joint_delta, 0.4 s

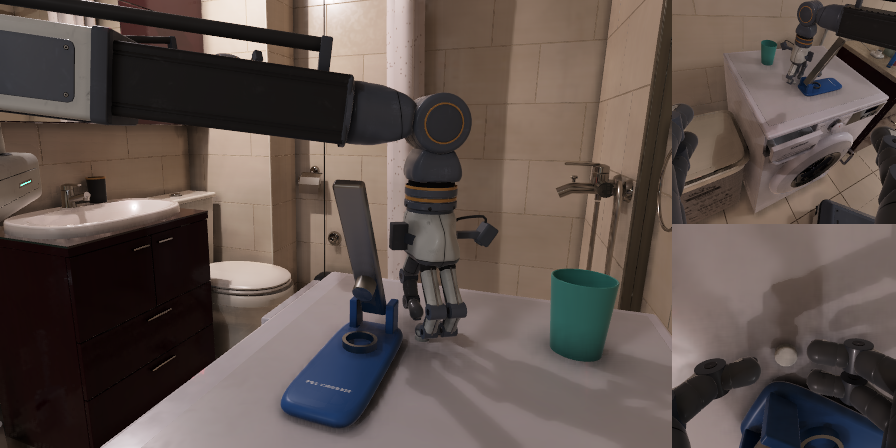R joints 17 83 210 0 -83 85, 647 -354 868, 0 1 -100, -21 -98 -1, 30, tips 0 -24 130, 12 23 130, -12 23 131. L joints 22 96 112 68 -101 10, 590 147 1151, 20 -90 -39, -96 -26 12, 126, tips 0 75 145, 12 -74 147, -12 -74 147. Torso joints 680. Camera 353 -776 1106, 38 90 -21, 92 -39 0

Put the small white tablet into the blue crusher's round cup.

R501497498500508499501t500500500i500500500m500500500
